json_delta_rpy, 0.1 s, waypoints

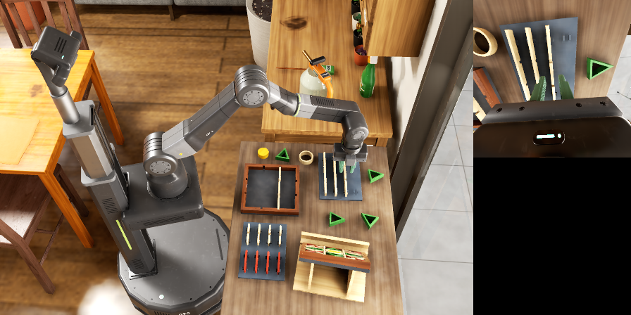R 701 -131 877, 0 0 -100, 97 -26 0, 26. Base. Camera 206 -1106 2343, 7 60 -79, 98 -18 -6

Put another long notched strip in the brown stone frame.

{"arm": {"position": {"x": 0.0, "y": 0.0, "z": -15.0}, "rotation": {"roll": 0.4, "pitch": -0.3, "yaw": -0.3}}, "base": {"forward": 0.6, "left": 0.1, "turn_left": 0.0}}
